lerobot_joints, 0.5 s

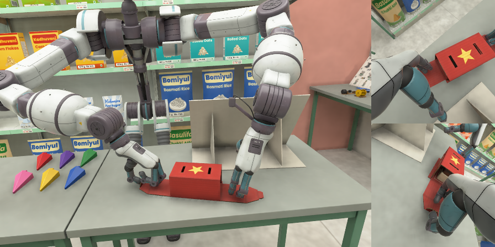R joints 85 32 -91 99 70 -49 -6, 618 54 7, -3 -11 -99, 27 96 -11, 14, tips 24 33 134, 26 81 135, 9 54 93. L joints 116 53 -127 84 115 -54 6, 662 360 65, -60 -7 -79, -77 32 56, 119, tips 21 14 152, 30 -130 154, 6 -130 154. Torso joints 503. Base. Camera 1286 174 463, -94 4 -34, 7 100 -6
{"right_j1.pos": 84.9, "right_j2.pos": 31.8, "right_j3.pos": -91.0, "right_j4.pos": 99.3, "right_j5.pos": 69.8, "right_j6.pos": -49.3, "right_j7.pos": -6.1, "right_grip.pos": 12, "right_thumb_x.pos": 24.4, "right_thumb_y.pos": 33.5, "right_thumb_z.pos": 133.7, "right_index_x.pos": 25.8, "right_index_y.pos": 81.5, "right_index_z.pos": 135.0, "right_middle_x.pos": 8.7, "right_middle_y.pos": 54.3, "right_middle_z.pos": 93.0, "left_j1.pos": 116.3, "left_j2.pos": 53.2, "left_j3.pos": -127.4, "left_j4.pos": 84.3, "left_j5.pos": 114.9, "left_j6.pos": -54.0, "left_j7.pos": 5.9, "left_grip.pos": 100, "left_thumb_x.pos": 21.4, "left_thumb_y.pos": 13.7, "left_thumb_z.pos": 151.9, "left_index_x.pos": 29.9, "left_index_y.pos": -129.6, "left_index_z.pos": 153.6, "left_middle_x.pos": 5.9, "left_middle_y.pos": -130.1, "left_middle_z.pos": 154.5, "t1.pos": 503.3, "forward.pos": 0.0, "left.pos": 0.0, "turn_left.pos": 0.0}

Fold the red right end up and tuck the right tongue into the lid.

{"right_j1.pos": 84.8, "right_j2.pos": 32.3, "right_j3.pos": -90.9, "right_j4.pos": 99.4, "right_j5.pos": 70.1, "right_j6.pos": -49.2, "right_j7.pos": -6.5, "right_grip.pos": 11, "right_thumb_x.pos": 23.8, "right_thumb_y.pos": 34.8, "right_thumb_z.pos": 133.5, "right_index_x.pos": 25.8, "right_index_y.pos": 81.4, "right_index_z.pos": 135.0, "right_middle_x.pos": 8.8, "right_middle_y.pos": 54.4, "right_middle_z.pos": 92.5, "left_j1.pos": 115.4, "left_j2.pos": 52.4, "left_j3.pos": -127.3, "left_j4.pos": 82.9, "left_j5.pos": 116.2, "left_j6.pos": -55.4, "left_j7.pos": 4.8, "left_grip.pos": 100, "left_thumb_x.pos": 21.3, "left_thumb_y.pos": 13.5, "left_thumb_z.pos": 151.9, "left_index_x.pos": 29.9, "left_index_y.pos": -129.6, "left_index_z.pos": 153.6, "left_middle_x.pos": 4.9, "left_middle_y.pos": -143.1, "left_middle_z.pos": 152.5, "t1.pos": 502.6, "forward.pos": 0.0, "left.pos": 0.1, "turn_left.pos": 0.0}
